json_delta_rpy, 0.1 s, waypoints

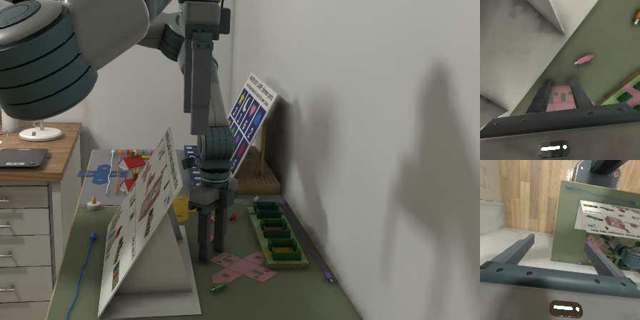R 474 -372 1216, 0 0 -100, 0 100 0, 128. L 555 -12 813, 0 0 -100, 67 75 0, 47. Base. Camera 393 -1230 1412, 17 94 -29, 99 -16 5

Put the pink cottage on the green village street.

{"right": {"position": {"x": -0.1, "y": 0.3, "z": 0.1}, "rotation": {"roll": -0.1, "pitch": -0.1, "yaw": 0.0}}, "left": {"position": {"x": 1.7, "y": -1.2, "z": 2.0}, "rotation": {"roll": 0.0, "pitch": -0.1, "yaw": 0.1}, "grip": 0.43}, "base": {"forward": 0.0, "left": 0.2, "turn_left": 0.0}}
